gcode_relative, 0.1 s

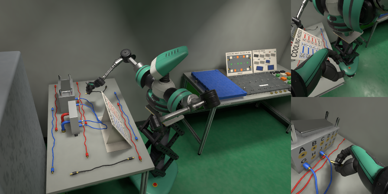R 384 -577 994, 26 -16 -95, -6 -99 15, 13, tips 15 32 124, 24 60 125, 6 62 125, -10 43 56, -22 42 51. L 253 291 1143, -35 20 -92, 32 94 9, 29, tips 15 -25 124, 24 -69 125, 7 -68 125, -10 -40 66, -21 -39 60. Base. Camera 977 1014 2093, -51 -65 -56, -82 57 8

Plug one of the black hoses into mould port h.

T1 G91 G1 X7.7 Y-4.1 Z-16.4 A-0.2 B-0.3 C-3.1 S0.0
T1 M100 (thumb) 0.1 2.7 -1.0
T1 M100 (middle) 0.3 -0.9 -0.2
T2 G91 G1 X0.0 Y0.0 Z0.0 A0.0 B0.0 C0.0 S29.2
